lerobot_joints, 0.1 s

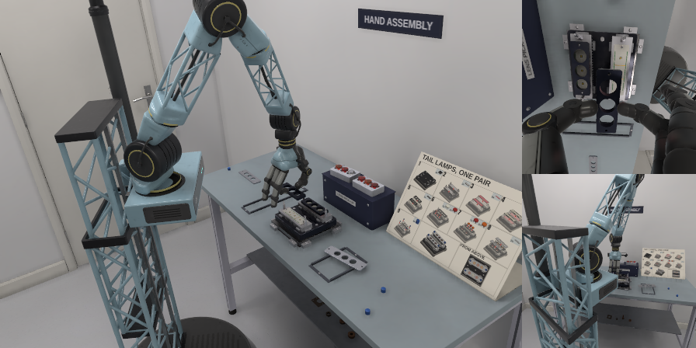R joints 23 31 45 136 -48 29 -147, 485 123 145, 1 0 -100, -88 -48 -1, 29, tips 0 -29 158, 30 95 176, 0 23 161, -30 94 176. Torso joints 603. Base. Camera 405 -1268 936, -1 89 -46, 99 -4 -10
{"j1.pos": 23.4, "j2.pos": 30.7, "j3.pos": 45.3, "j4.pos": 136.0, "j5.pos": -48.0, "j6.pos": 29.4, "j7.pos": -147.2, "grip.pos": 19, "thumb_x.pos": 0.0, "thumb_y.pos": -29.5, "thumb_z.pos": 158.4, "index_x.pos": 30.3, "index_y.pos": 94.9, "index_z.pos": 175.8, "middle_x.pos": 0.0, "middle_y.pos": 23.2, "middle_z.pos": 160.6, "ring_x.pos": -30.3, "ring_y.pos": 94.4, "ring_z.pos": 176.3, "t1.pos": 603.4, "forward.pos": 0.0, "left.pos": 0.0, "turn_left.pos": 0.0}

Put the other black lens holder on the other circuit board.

{"j1.pos": 26.2, "j2.pos": 31.2, "j3.pos": 43.2, "j4.pos": 137.2, "j5.pos": -50.4, "j6.pos": 27.7, "j7.pos": -149.3, "grip.pos": 9, "thumb_x.pos": 0.0, "thumb_y.pos": -15.5, "thumb_z.pos": 151.4, "index_x.pos": 30.3, "index_y.pos": 95.7, "index_z.pos": 175.9, "middle_x.pos": 0.0, "middle_y.pos": 3.1, "middle_z.pos": 150.2, "ring_x.pos": -30.3, "ring_y.pos": 94.5, "ring_z.pos": 176.2, "t1.pos": 603.3, "forward.pos": 0.1, "left.pos": 0.0, "turn_left.pos": 0.0}
